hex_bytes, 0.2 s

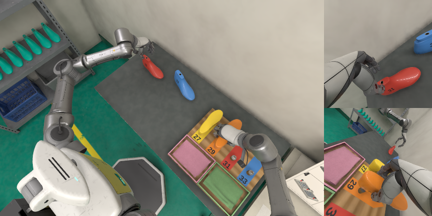R 236 849 201, 7 99 7, -70 0 71, 40, tips 14 21 134, 26 76 135, 6 79 135, -11 80 131. L -157 852 745, -1 100 0, -74 -1 -67, 45, tips 14 -20 134, 25 -82 135, 6 -82 135, -11 -82 131. Base. Camera 978, -7 91 40, 100 7 0

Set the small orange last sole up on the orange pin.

8027FF81B800800800C128007F3806800800800800800800800800800800800800800800800916800800800800800800800800800800800800800800800
